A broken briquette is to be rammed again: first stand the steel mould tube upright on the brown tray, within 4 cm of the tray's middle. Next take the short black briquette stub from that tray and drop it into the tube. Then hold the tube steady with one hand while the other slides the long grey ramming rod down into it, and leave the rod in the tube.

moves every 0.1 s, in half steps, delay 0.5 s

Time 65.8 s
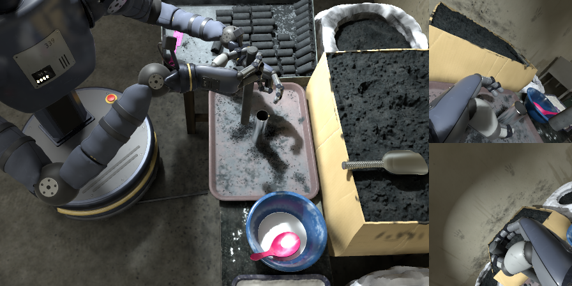C562 R525663394567512573574497432019t515530623i523564625m506565625r490543556l478542551e419693329 L542738416494534406400500506065t515494624i524413625m507413626r490459566l479461559e452732503

R548504522503500500500e525464523 L497524454t500496500i500502500m500502499r500501500l500500501
R547504520504500499500e525466526 L496524456501500502500t500490499i500506500m500506499r500500498l500499499
R546502519504500499500e525466529 L494522457t500502500i501500500m500501500r500500501l501500501
R543504518503500500500e524468530 L497520460m500500501
R526502512e514480519 L499514474i500498500
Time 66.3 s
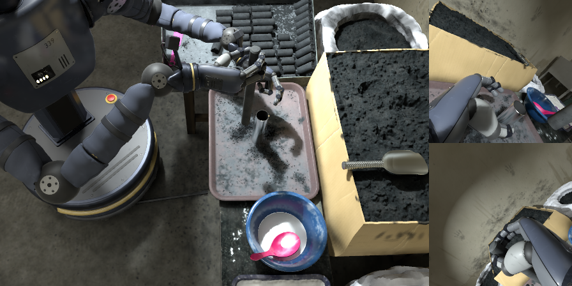C562 R528663395567511573574497432019t515530623i523564625m506565625r490543556l478542551e419691329 L542739414494534406400500507063t515493624i524414625m506414625r490459566l479461559e452733502

Re507490508
hold
Lt500495500i500505500m500504500
R500500500 Lt500487500i500512500m500512500
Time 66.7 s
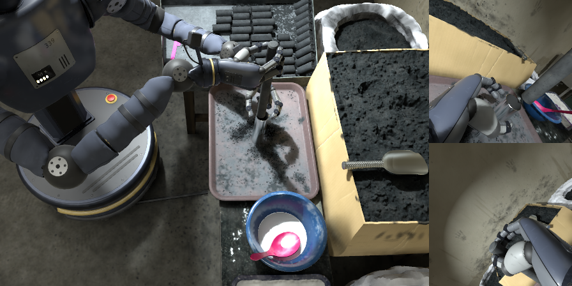C562 R538664399567509574574499433019t515530623i523564625m506565625r490543556l478542551e425684335 L541744404494535406400500507053t515486624i524418625m506418625r490460566l479461559e454736497

Li500512500m500512500
Lt500489500i500511500m500512500
Lt500497499i499501500m500501499r500500499
Lt501486496i499504498m500504497r500500497l500500498
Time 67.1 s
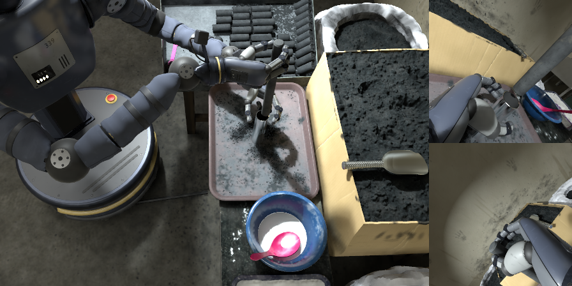C562 R540665400567509574574499433019t515530623i523564625m506565625r490543556l478542551e427681337 L541745402494535406400500507057t515489624i524417625m506417626r490459566l479461560e455737494

Lt502475492i498508497m500509495
Lt502475493i499511497m500511496r500500497l501500497
Lt502474493i499515497m499514496r500500497
Lt502475493m499515496r500500497l501500497
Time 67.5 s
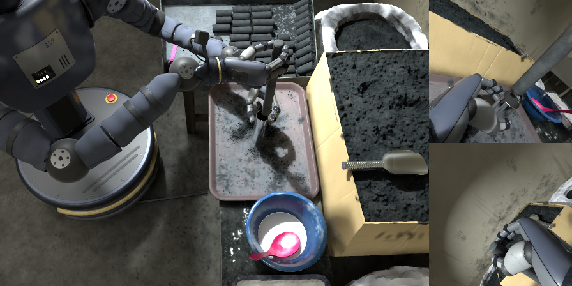C562 R540665400567509574574499433019t515530623i523564625m506565625r490543556l478542551e427681337 L541745402494535406400500507037t515480625i524429626m506428626r490459566l479461560e454737494

Lr500500497
Li498513497r500500497l500500498
Lm500513496l500500498
Lr500499497l500500498
